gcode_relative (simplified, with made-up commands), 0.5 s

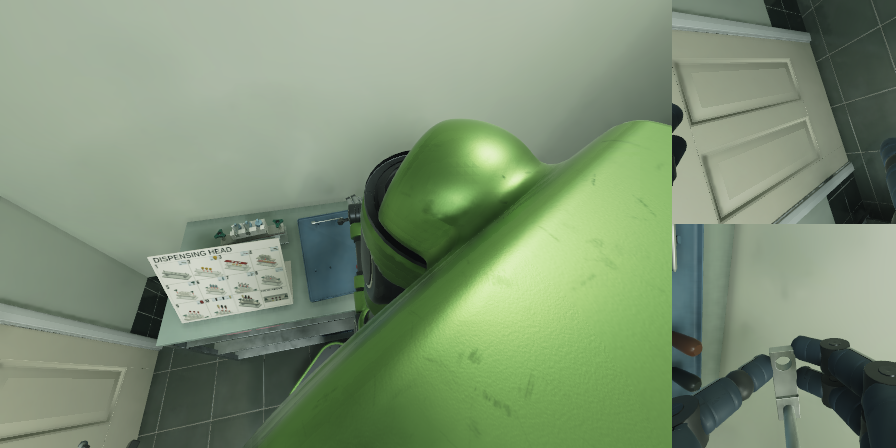R 399 -585 195, 68 -61 -41, 49 -4 87, 11, tips 0 -14 144, 12 13 146, -12 13 146. L 427 422 110, 68 18 -71, -68 -18 -71, 126, tips 0 75 145, 12 -74 147, -12 -74 147. Base. Head -52 55. Camera 76 -57 919, 35 -45 -82, -79 -61 0

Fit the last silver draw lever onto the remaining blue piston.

T1 G91 G1 X36.9 Y28.8 Z13.3 A11.6 B-11.2 C-11.5 S0.0
T1 M100 (thumb) 0.0 -1.6 0.9
T1 M100 (index) 0.0 -1.0 -1.0
